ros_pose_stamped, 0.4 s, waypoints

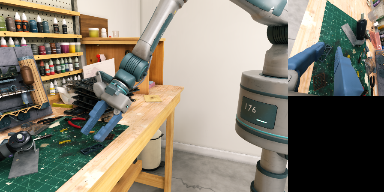R 781 -78 57, 68 19 -71, 56 -76 33, 33. Camera 853 500 316, -39 -88 -26, -91 40 0
pose: {position: {x: 0.7806, y: -0.0782, z: 0.0572}, orientation: {x: 0.858, y: 0.342, z: 0.381, w: 0.039}}
gripper: {position: 0.0331}

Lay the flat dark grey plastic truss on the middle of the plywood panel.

pose: {position: {x: 0.7807, y: -0.0784, z: 0.0427}, orientation: {x: 0.908, y: 0.167, z: 0.383, w: -0.038}}
